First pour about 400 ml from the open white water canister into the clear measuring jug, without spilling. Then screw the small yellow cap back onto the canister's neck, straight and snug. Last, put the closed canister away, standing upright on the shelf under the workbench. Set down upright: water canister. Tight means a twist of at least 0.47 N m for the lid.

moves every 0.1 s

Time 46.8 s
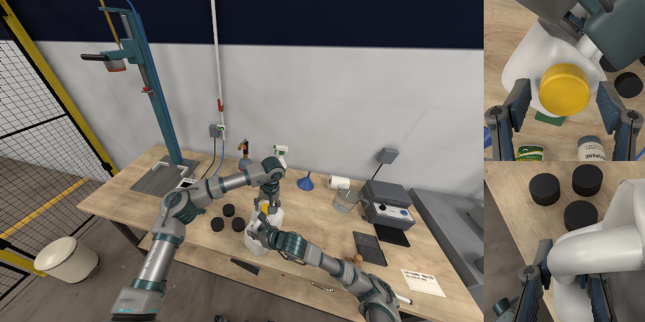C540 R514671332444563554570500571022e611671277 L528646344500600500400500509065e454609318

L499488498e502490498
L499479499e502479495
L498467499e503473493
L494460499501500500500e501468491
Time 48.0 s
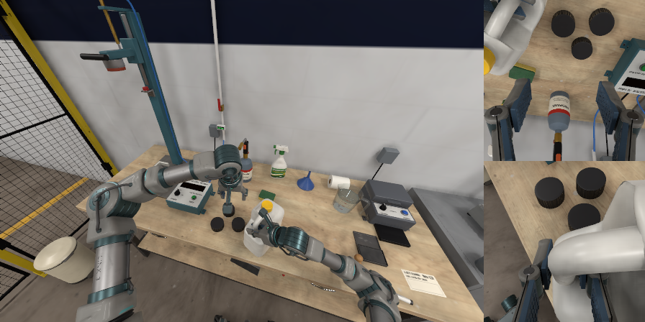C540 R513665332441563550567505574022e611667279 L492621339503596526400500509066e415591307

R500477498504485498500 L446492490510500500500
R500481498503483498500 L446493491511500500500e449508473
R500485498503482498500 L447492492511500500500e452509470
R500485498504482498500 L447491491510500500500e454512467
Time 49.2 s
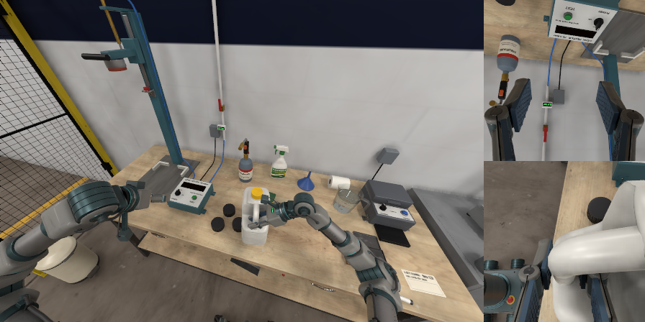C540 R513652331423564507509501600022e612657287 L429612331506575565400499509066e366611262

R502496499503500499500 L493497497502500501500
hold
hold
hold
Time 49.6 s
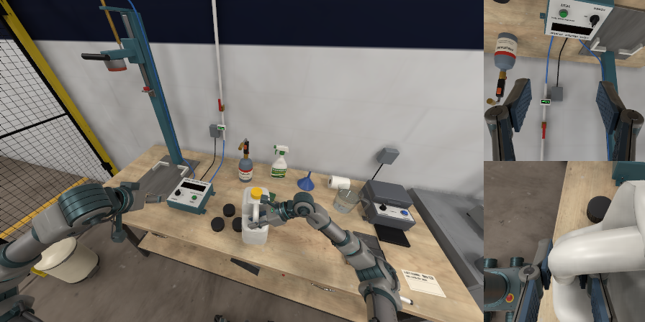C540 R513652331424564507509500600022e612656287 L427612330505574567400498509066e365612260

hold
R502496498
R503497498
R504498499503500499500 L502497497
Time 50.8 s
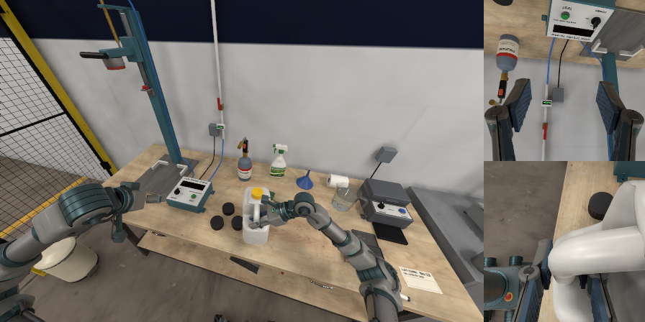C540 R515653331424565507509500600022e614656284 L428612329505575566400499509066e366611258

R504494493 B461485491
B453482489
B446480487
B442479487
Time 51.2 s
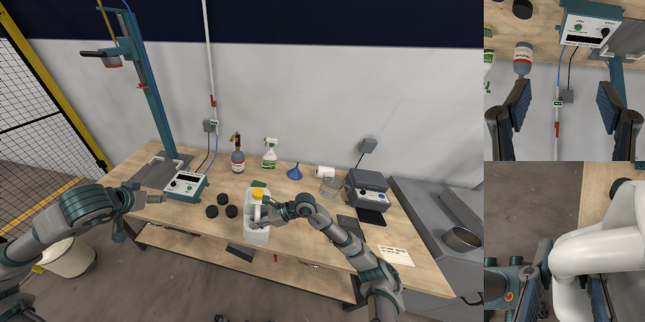C540 R515653331424564507509500600022e614656285 L428611330505574567400498509066e366611260

B439478486
B437478485
B438478486
B440479486
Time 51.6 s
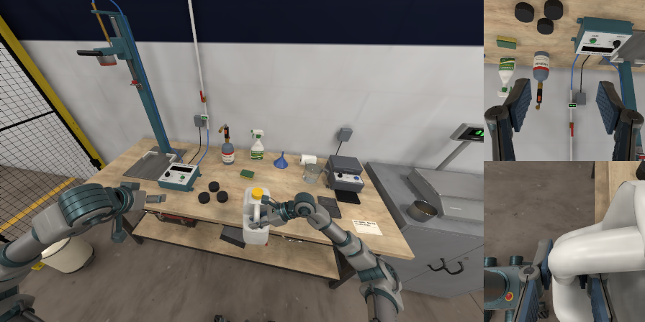C540 R514653332424564507509500600022e612656287 L427611330505574567400498509066e364611260

B443480487
B450482488
B458484490
B465487492
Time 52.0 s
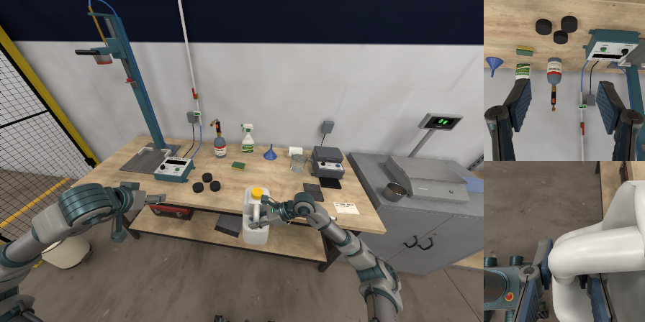C539 R514653332424564507509500600022e612656288 L427611331505574567400498509066e364612261

B475490494
B485494496
hold
hold
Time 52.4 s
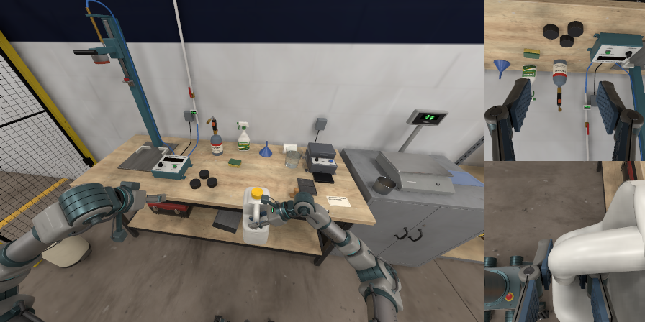C539 R513653333424564507510500600022e611657288 L426611331505574567400498509066e363612261

hold
L498499498
hold
hold
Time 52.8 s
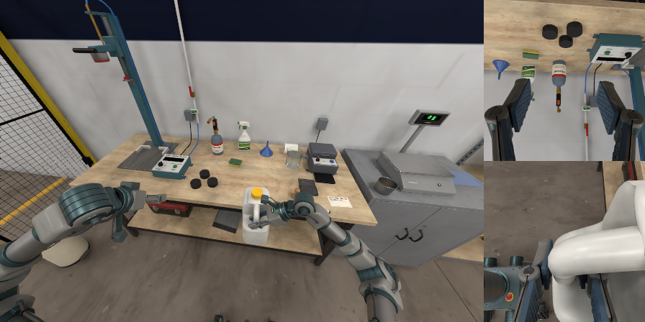C540 R514653332424565507509500600022e613656287 L427611330505574567400498509066e365612260

hold
hold
hold
hold
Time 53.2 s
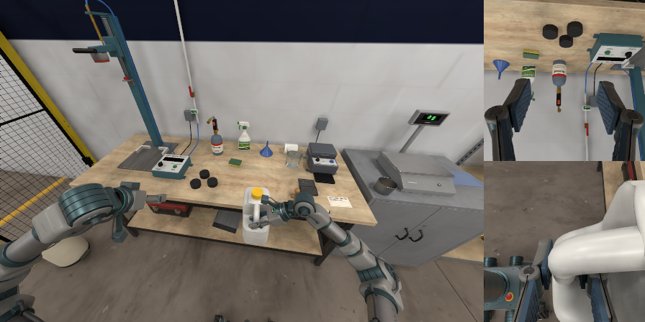C540 R514653332424564507509500600022e612656286 L427611330505574567400498509066e365611260

hold
R501498498 L501500498
R502502498e499505501 L501504498e501508504
R502506498e500509502 L501508498e501514506
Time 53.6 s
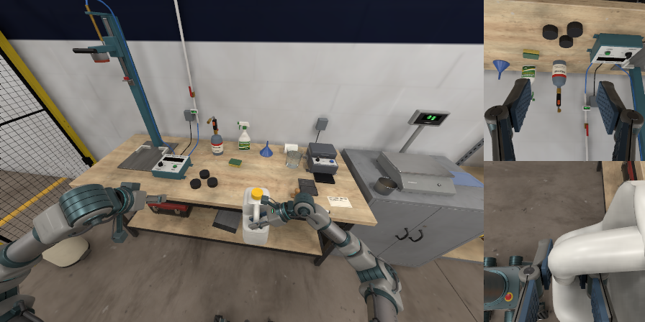C540 R514654332424565507509500600022e612657286 L427612330505574567400498509066e365612260

R502509498e500512502 L501511498e501517506
R501511499e500514502 L501513499e501518505
R501515498e500518502 L501517498e501521505
R502518498502500500500e500521502 L501520498e501525505
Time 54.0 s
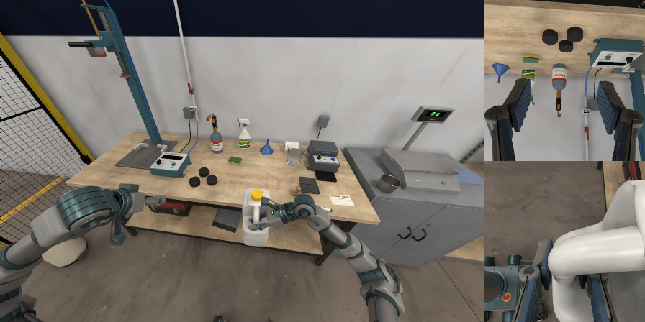C540 R514654330424565507509500600022e612657285 L427612328505574567400498509066e365613260

R502520499e501522502 L501523498e500526505
R502524499e501524501 L501526498e500527504
R502522498e500523502 L501523499e500525504
R502519498e500522503 L501521499e501524505
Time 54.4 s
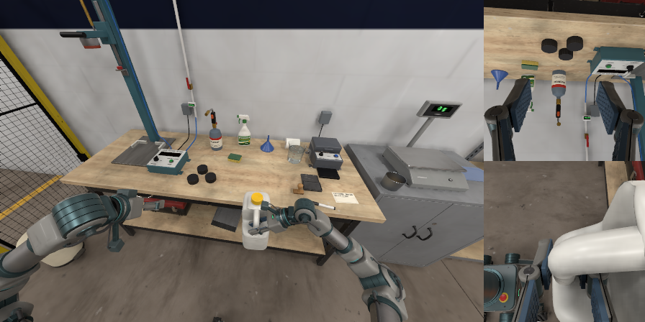C540 R514655326424564507509501600022e613658282 L427613325505574567400498509066e364615257

R502517498e500521504 L501519498e501524506
R502519498e500523503 L501521498499500500500e501525506
R502518499502500500500e500522504 L501521498e501524506
R501518499e500522504 L501520498e501524506
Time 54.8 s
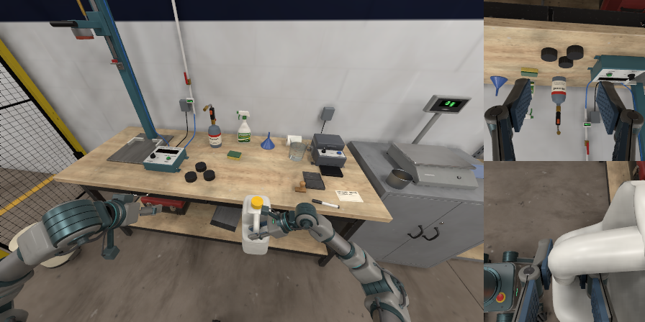C540 R513655322424565507509501600022e613658278 L426614320505575566400499509066e364616254

R501519499e500522504 L501520498e500524505
R501517498e500522504 L502519499e501523506
R502517498e500522504 L501520499e501524506
R502517499e500522504 L501519498e501524506
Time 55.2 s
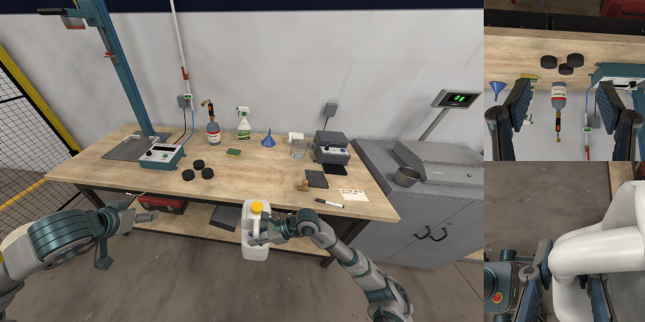C540 R513655316424565507509501600022e613659274 L426613315505575566400499509066e364617250

R502518499e501522504 L501520498e500523505
R501517498e501522505 L501519498e501523506
R501519498502500500500e500523505 L501520499e501524507
R502518499e500524505 L501520499e501524507
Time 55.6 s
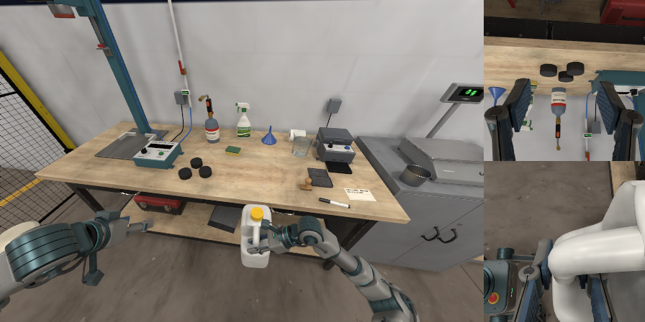C540 R512655308424565507510501600022e613659268 L425613307505575566400499509066e363617244

R502518499e500524505 L501521499e500524506
R501517499e500523506 L501519498e501524507
R501518498e500523505 L501519498e501524507
R502517498e501523505 L501519498e500523507
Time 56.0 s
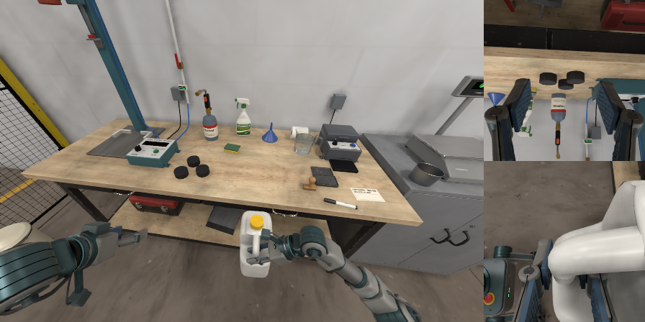C540 R512654300424565506509501600022e612660261 L425612299505575566400499509066e362617237

R502517499e501523506 L500520499e500523506
R501518499e500524507 L501520499e500524507
R501519498e500525506 L501520498e501524508
R501518499e500524506 L501520498499500500500e501524508
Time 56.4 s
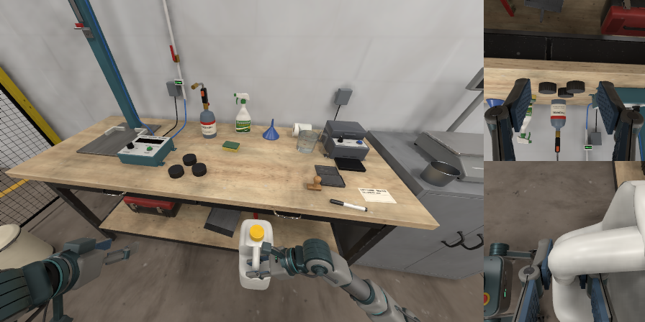C540 R511653290424565506510501600022e612660253 L424611289505575566400498509066e361616229

R502517499e500523506 L501519498e501523508
R501516498e500523507 L501518499e501523508
R501517498e500524507 L501519498e500524508
R501517499e500524507 L501519498e500524507
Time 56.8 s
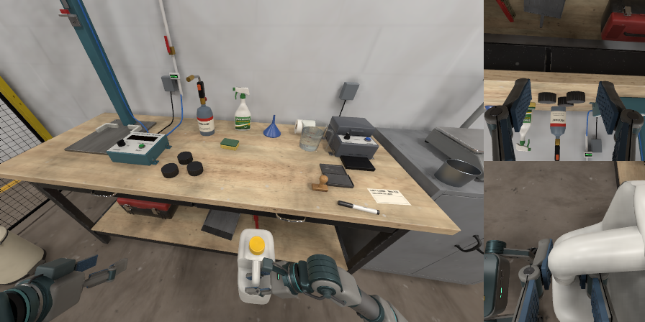C540 R510651279424565506510501600022e611659245 L423609278505576565400499509066e360615221

R501517499e500525507 L501520498e500525507
R501517498e500525507 L500520498e500525507
R501517498e500525507 L500519498e501525509
R502516499e500524507 L501518498501500500500e501524508
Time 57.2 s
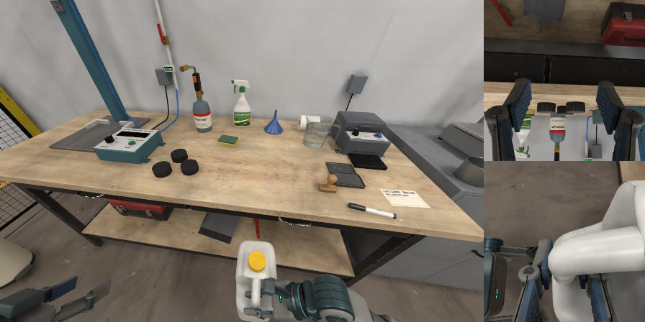C540 R509648267424565506510502600022e610657237 L422606266505576565400499509066e359613212

R502515499e500523508 L501517498e501524509
R501513498e499523510 L501515498e502525515
R501509499e498521511 L501512498e504524521
R501506499e499515507 L501508498e503518516
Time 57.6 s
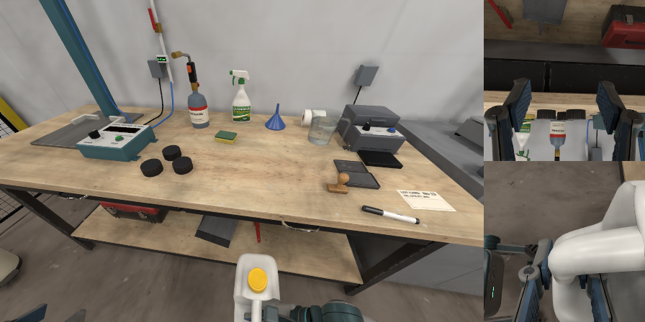C540 R508642255424565506510502600022e609654229 L421600254505575566400499509066e359610205

R501503498504499500500e499511503 L501505497e502512510
Re500506501 L501501496501500500500e501507506
R501497498503500500500
R501497499 L501499499
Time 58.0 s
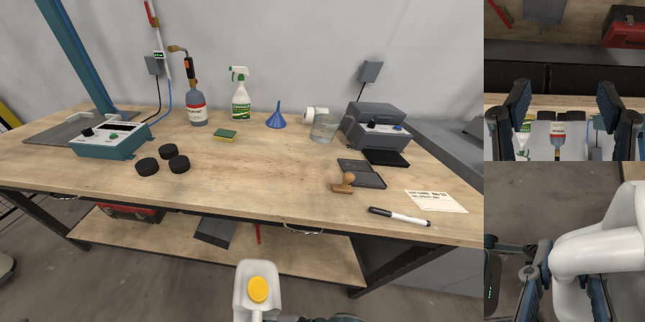C540 R508639251424564507509500600022e609653227 L421598250505574567400499509066e359609204

hold
hold
hold
R505503503503502500500
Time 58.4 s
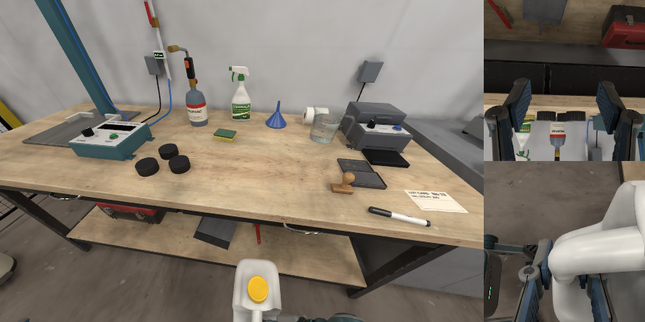C540 R508640252424564507509500600022e609653227 L421598250505574567400499509066e359609204

R510510507503505500500
R516519511502508499500
R519525515501511499500
R522533518502513499500
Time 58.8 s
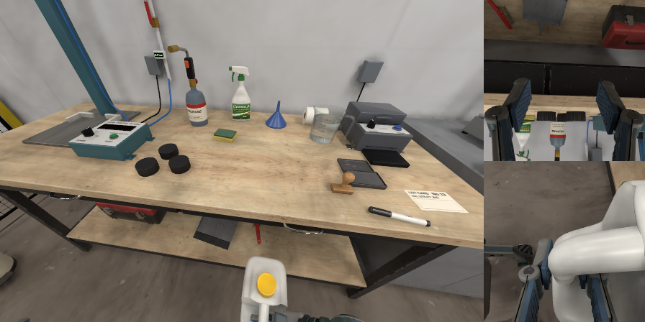C540 R513649257425564516520500598022e614657218 L421598250505574567400499509066e359609204

R524537520502515499500
R527540522502516499500
R528539523501516499500
R527538523501516498500
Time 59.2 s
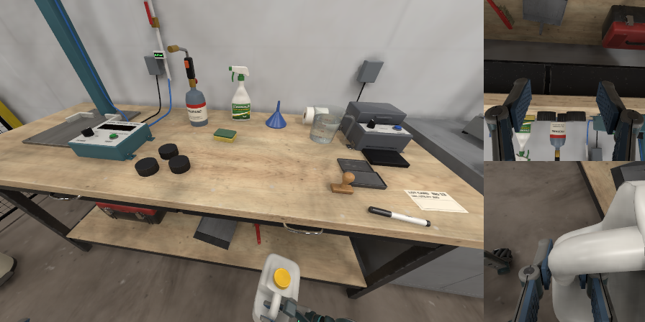C540 R524667267429563532541500591023e620663203 L421598250505574567400499509066e359609204

R527539523501516498500
R527539523501516498500e501507482
R528538524501516498500
R528535526501516498500
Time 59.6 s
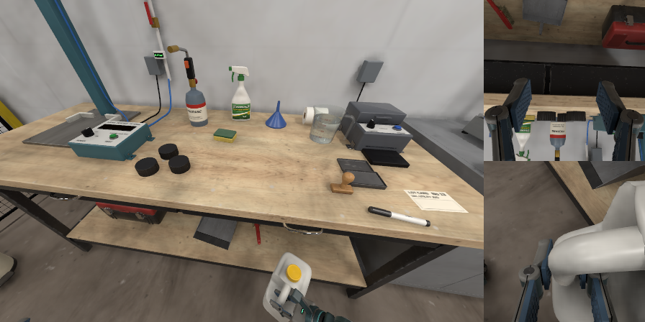C540 R535686278439563548561500579023e621667194 L421598250505574567400499509066e359609204

R527532529501515499500
R525530535502515498500
R524527539502515497500
R522521542501513498500
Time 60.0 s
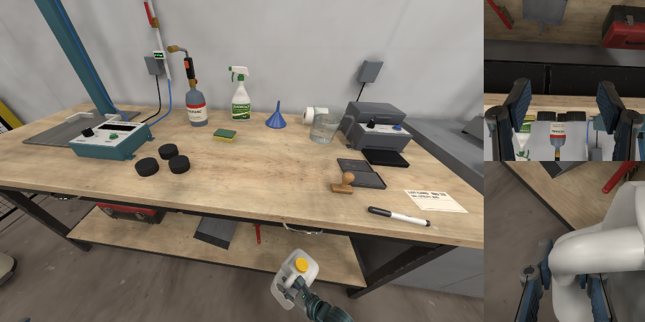C540 R545701293450563560577500564023e615673193 L421598250505574567400499509066e359609204

R522516544501512499500
R520510547501511498500
R519507549501511497500 L500498498
R518503549502510497500
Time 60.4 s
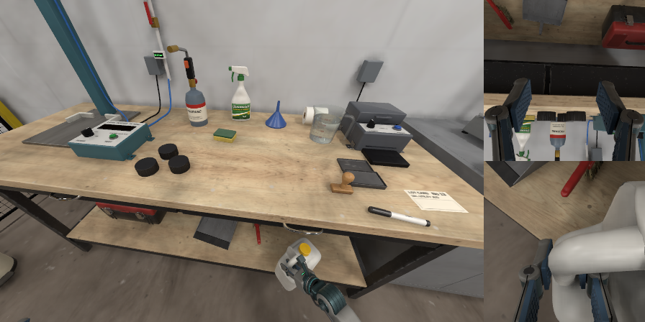C540 R554709314460563566586501551023e606676203 L421598250505574567400499509066e359609204

R518502548501509497500
R519500550501509497500
R519501550501509497500
R519501548501509498500
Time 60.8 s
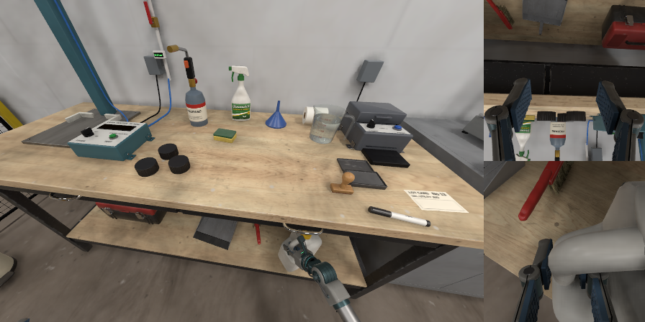C540 R562713335468563571592501540023e596673218 L421598250505574567400499509066e359609204

R517502545501508498500
R513506533501506497500
R509511519501505496500
R505511508500503497500
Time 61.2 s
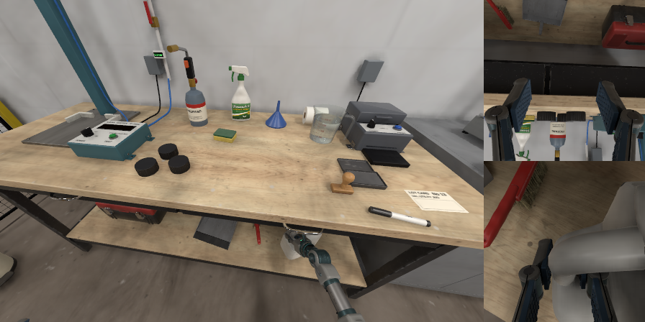C540 R568720350475562574595501532023e586667231 L421598250505574567400499509066e359609203

R501505503
R501502500
R500500498
hold
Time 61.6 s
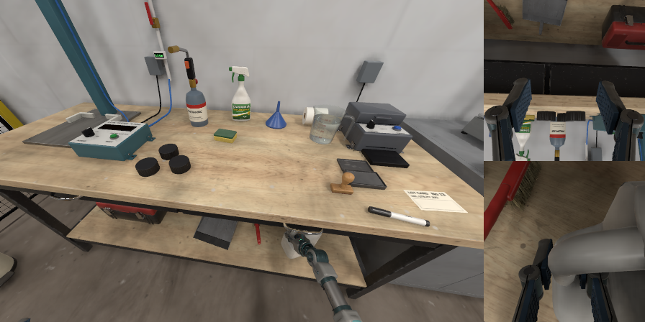C540 R569721352477562575595499531022e584666233 L421598250505574567400499509066e359609204

hold
R499502498496500500520
hold
hold
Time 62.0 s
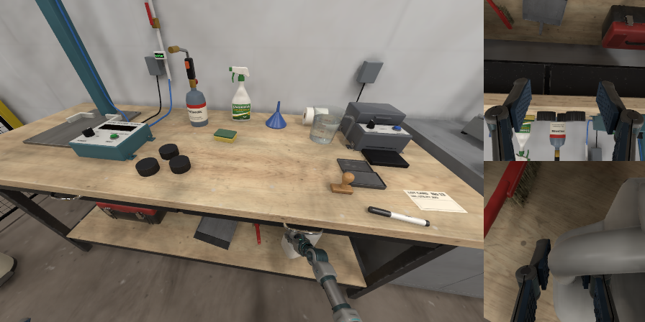C540 R569723351477564573595500531034e583666234 L421598250505574567400499509066e359610204

R500497499
R501496498
R503491493
R505485486
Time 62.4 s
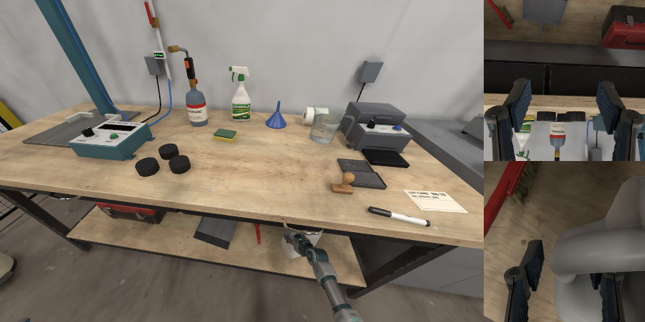C540 R569721350477565573595499531043e585666233 L421598250505574567400499509066e359609204

R507479478
R507474473500500501540
R507473466500500501540
R506475461500499501540
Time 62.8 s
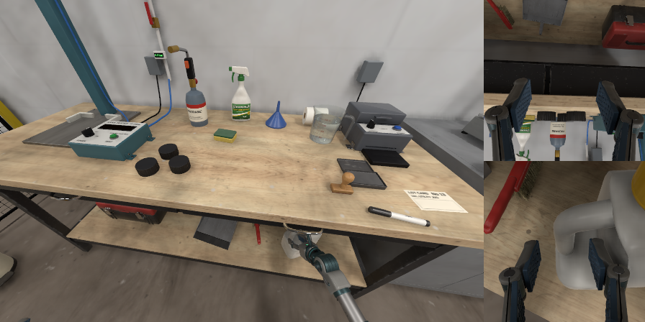C540 R572712339477565573595499530057e598670221 L421598250505574567400499509066e359609204

R502482456500499501539
R497490455
R495496458
R495498466
